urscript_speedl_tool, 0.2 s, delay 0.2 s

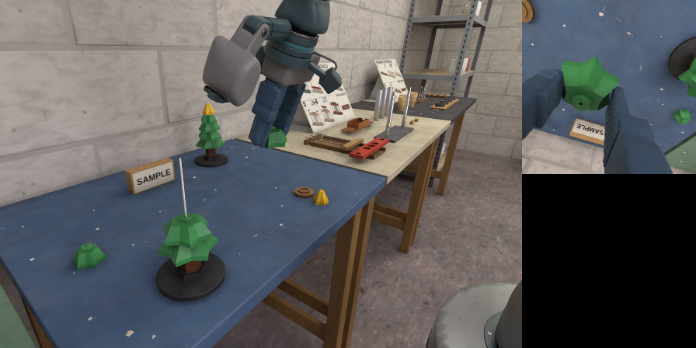R -1 135 494, -28 93 25, -61 2 -79, 45. Camera 1125, 0 38 92, 100 -1 0

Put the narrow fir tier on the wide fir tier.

speedl(in_tool([-0.034, 0.216, -0.049, 0.03, -0.01, 0.05]), a=5)
rq_move(140)
